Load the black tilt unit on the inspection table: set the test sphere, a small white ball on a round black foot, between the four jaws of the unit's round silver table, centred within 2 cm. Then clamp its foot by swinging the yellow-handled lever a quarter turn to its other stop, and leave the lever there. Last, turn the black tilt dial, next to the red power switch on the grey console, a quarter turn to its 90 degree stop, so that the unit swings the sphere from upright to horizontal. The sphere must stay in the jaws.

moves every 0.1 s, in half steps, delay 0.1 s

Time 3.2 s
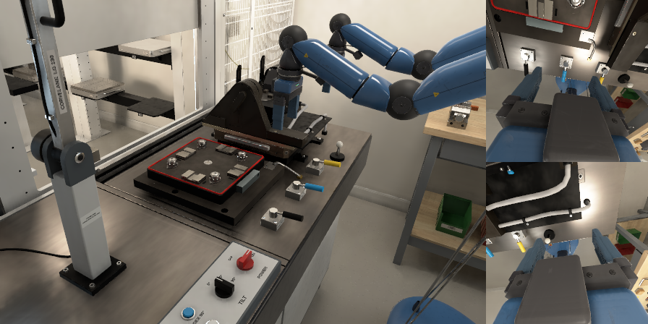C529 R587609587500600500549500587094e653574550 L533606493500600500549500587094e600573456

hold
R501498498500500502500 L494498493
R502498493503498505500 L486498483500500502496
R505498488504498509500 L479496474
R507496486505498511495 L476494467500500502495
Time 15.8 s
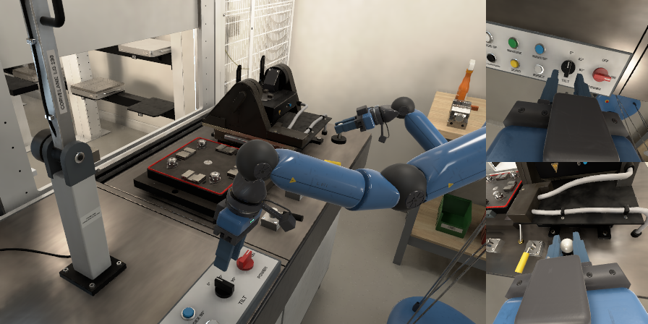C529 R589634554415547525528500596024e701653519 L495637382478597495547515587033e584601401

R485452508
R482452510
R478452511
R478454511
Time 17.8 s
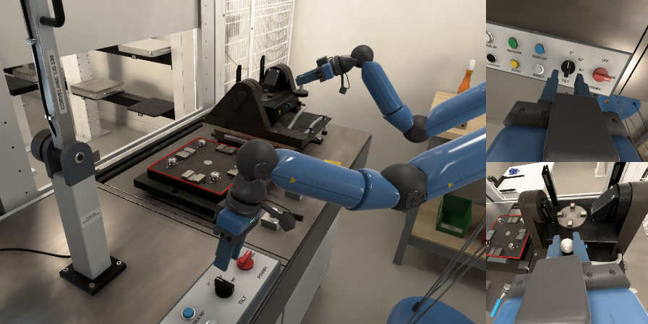C529 R551598572415547525528500596024e655625537 L495637382478597495547515587033e584601401

R458492520
R460494520
R459494518
R459496518
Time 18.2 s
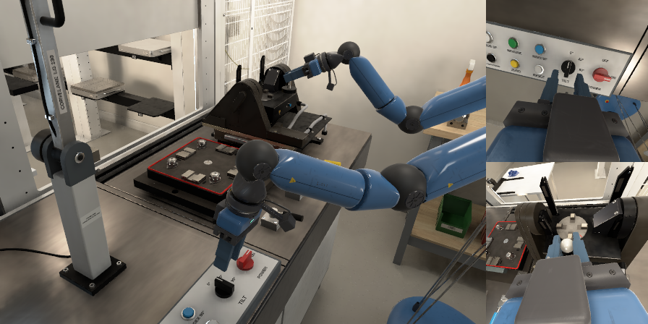C529 R540596577415547525528500596024e649618539 L495637382478597495547515587033e584601401

R462498515
R464498515
R466498514
R466498514
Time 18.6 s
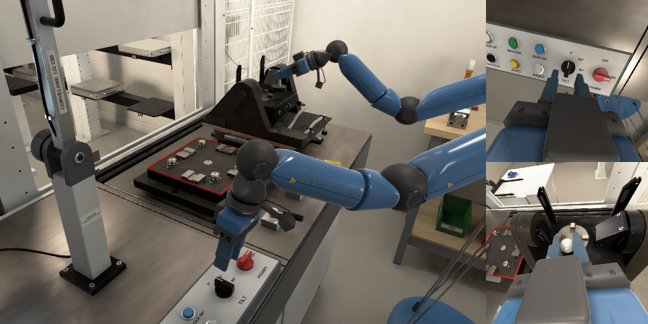C529 R531596580415547525528500596024e645610541 L495637382478597495547515587033e584601401

R468498514
R472500513
R476502512
R478500511
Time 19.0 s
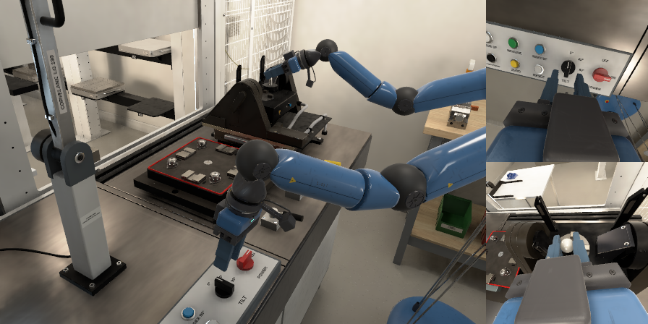C529 R523597584415547525528500596024e641602543 L495637382478597495547515587033e584601401

R480500511
R483500508
R489500505
R494498501
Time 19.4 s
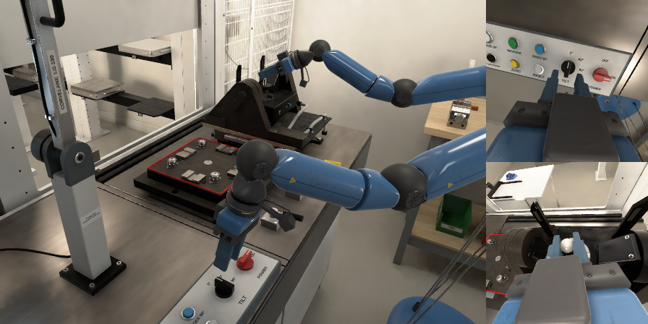C529 R518598586415547525528500596024e639596544 L495637382478597495547515587033e584601401

hold
hold
hold
R500502498
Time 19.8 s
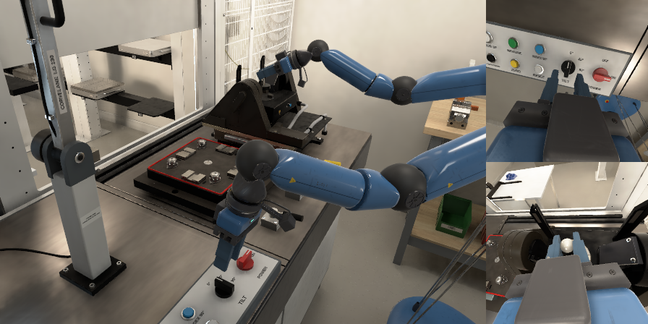C529 R517598587415547525528500596024e638595544 L495637382478597495547515587033e584601401

R497506497
R495508497
R494508499
R496506499
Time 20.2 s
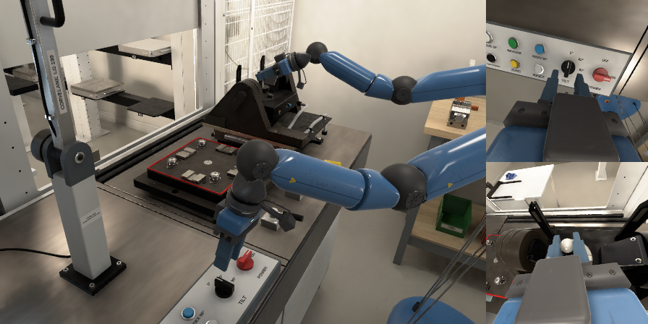C529 R516600586415547525528500596024e638594544 L495637382478597495547515587033e584601401

R498506499
R500502498
hold
hold
hold
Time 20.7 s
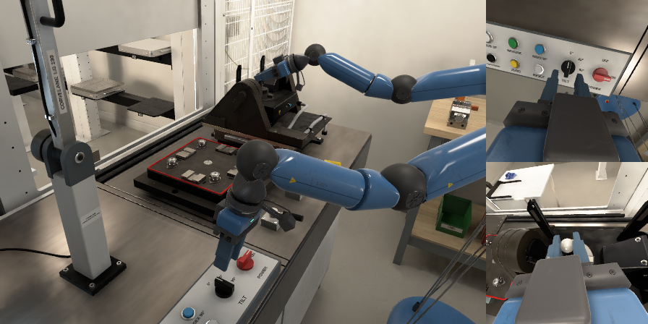C529 R515601586415547525528500596024e637593544 L495637382478597495547515587033e584601401

R502498500
R502502501
R504504501
R504504501
R504502501
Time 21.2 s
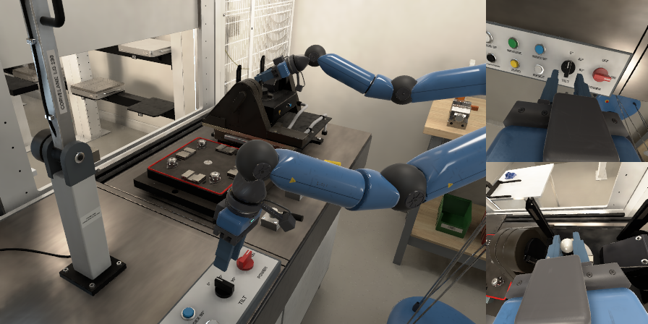C529 R516602586415547525528500596024e638594544 L495637382478597495547515587033e584601401

R502502501
R502502500
R501502498
R501504498
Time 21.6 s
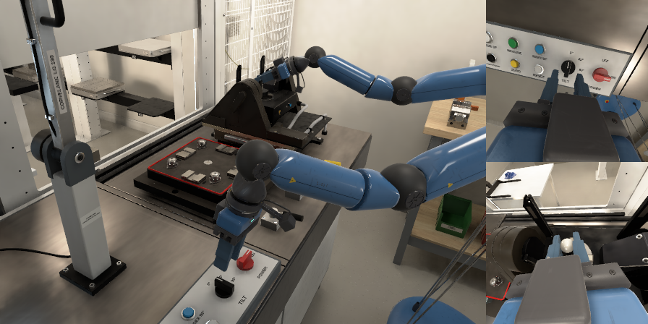C529 R516603587415547525528500596024e638595544 L495637382478597495547515587033e584601401

R500502500
R500500502
R502500501
hold
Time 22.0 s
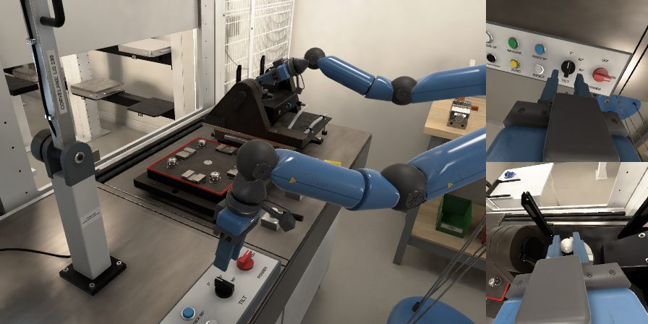C529 R515605587415547525528500596024e638595544 L495637382478597495547515587033e584601401

R501500498
hold
R501502498
hold
R502504500
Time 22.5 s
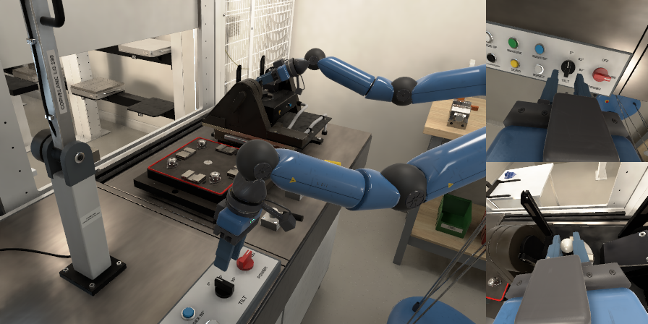C529 R516605587415546525528500596024e638595544 L495637382478597495547515587033e584601401

R500498500
hold
hold
hold
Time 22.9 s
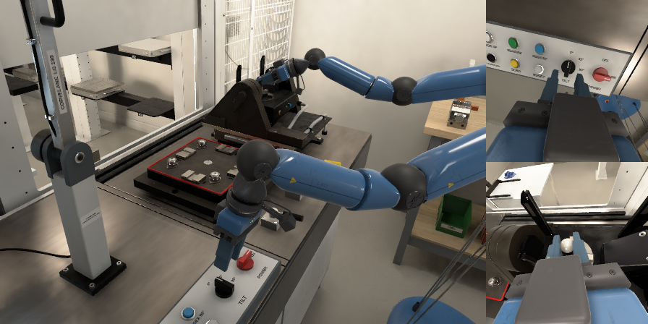C529 R516605587415547525528500596024e638595544 L495637382478597495547515587033e584601401

hold
hold
R500500500500500500525
hold
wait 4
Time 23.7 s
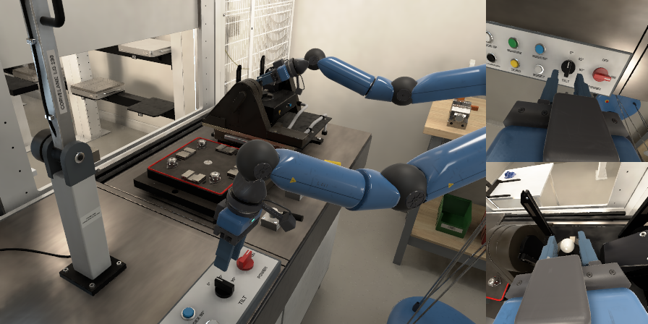C529 R515605587415547525528500596049e638595544 L495637382478597495547515587033e584601401

R502498500
hold
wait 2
R510492498
R519486493
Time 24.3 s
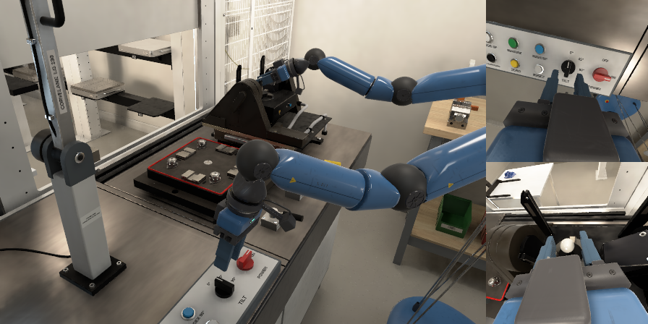C529 R516605587415547525528500596049e638595544 L495637382478597495547515587033e584601401

R525482492
R529480493
R532480495
R533480492
